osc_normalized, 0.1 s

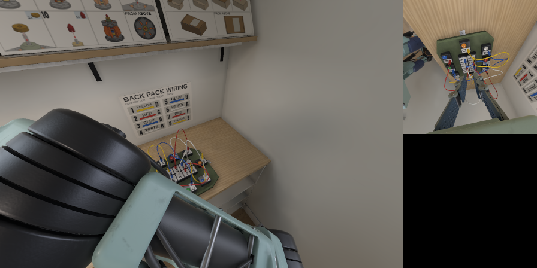R 311 399 233, 40 -49 -78, 79 61 2, 21. Head 2 42. Camera 4 138 683, 74 3 -67, 4 -100 0

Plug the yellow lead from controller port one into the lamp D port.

[-0.019, -0.041, 0.086, -0.013, -0.014, 0.069, 0.69, 0.000, 0.000]
